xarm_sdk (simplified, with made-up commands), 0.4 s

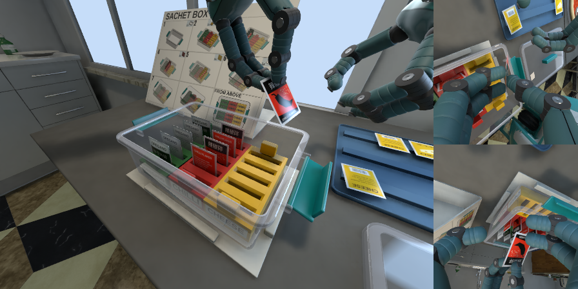R 446 -82 134, 4 57 -82, -98 -13 -13, 42, tips 0 -30 129, 12 30 131, -12 30 131. L 423 12 165, -22 -54 -81, -57 -60 55, 0, tips 0 9 145, 12 -7 146, -12 -6 146. Base. Head 15 35. Camera 193 23 209, 79 21 -58, 26 -97 0
right.set_servo_cartesian([445.7, -82.5, 133.7, -170.8, 33.4, -77.7])
right.set_gripper_position(284)
right.move_thumb(0.0, -29.6, 129.3)
right.move_index(11.5, 29.6, 131.1)
right.move_middle(-11.5, 29.7, 131.2)
left.set_servo_cartesian([423.1, 12.1, 164.6, 145.8, -10.1, -36.6])
left.set_gripper_position(0)
left.move_thumb(0.0, 8.7, 145.2)
left.move_index(11.5, -7.4, 146.3)
left.move_middle(-11.5, -6.1, 146.5)
base.move(0.0, 0.0, 0.0)
head.move(15.1, 35.4)

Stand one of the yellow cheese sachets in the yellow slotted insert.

right.set_servo_cartesian([441.1, -109.6, 103.9, -169.7, 20.8, -55.6])
right.set_gripper_position(316)
right.move_thumb(0.0, -32.6, 129.3)
right.move_index(11.5, 31.6, 130.1)
right.move_middle(-11.5, 31.7, 130.2)
left.set_servo_cartesian([387.4, 47.4, 165.9, 163.2, -12.0, -68.3])
left.move_thumb(0.0, 0.4, 141.5)
left.move_index(11.5, -2.5, 143.9)
left.move_middle(-11.5, 0.3, 143.6)
base.move(0.0, -0.1, 0.0)
head.move(15.2, 35.3)
